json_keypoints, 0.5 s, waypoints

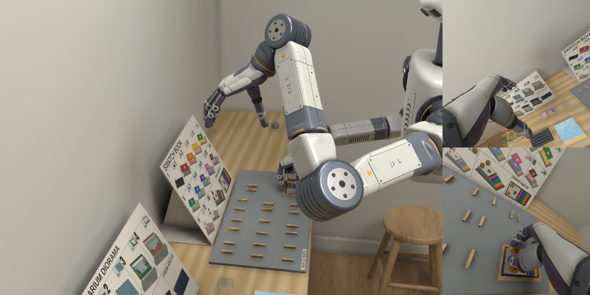R 440 -397 48, -1 -1 -100, 96 -29 -1, 21, tips 15 28 125, 24 65 125, 7 65 125, -10 41 65, -21 40 59. L 518 247 549, 0 0 -100, -100 0 0, 96, tips 15 12 123, 21 -106 124, 4 -106 125, -13 -107 122, -28 -104 102. Base. Camera 329 1364 1015, 18 -89 -42, -98 -19 -2
{"right": {"points": [441.1, -395.9, 167.8, 419.7, -390.8, 48.0, 459.3, -402.9, 47.6], "thumb": [14.7, 28.3, 124.5], "index": [23.8, 64.8, 125.2], "middle": [6.6, 64.7, 124.9], "ring": [-10.0, 40.9, 65.1], "little": [-21.2, 39.7, 59.0]}, "left": {"points": [517.8, 247.4, 668.7, 460.0, 247.2, 548.7, 576.0, 247.3, 548.8], "thumb": [15.0, 12.0, 123.1], "index": [21.1, -105.7, 124.2], "middle": [4.0, -106.2, 125.3], "ring": [-12.6, -106.9, 121.5], "little": [-28.2, -104.4, 102.2]}, "base": [0.0, 0.0, 0.000]}

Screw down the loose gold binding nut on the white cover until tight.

{"right": {"points": [439.6, -399.2, 168.8, 420.8, -408.4, 48.9, 457.9, -389.8, 48.8], "thumb": [14.8, 28.2, 124.5], "ring": [-10.0, 39.9, 65.7], "little": [-21.1, 39.3, 59.4]}, "left": {"points": [518.6, 247.5, 668.5, 460.7, 247.4, 548.4, 576.7, 247.5, 548.5]}}
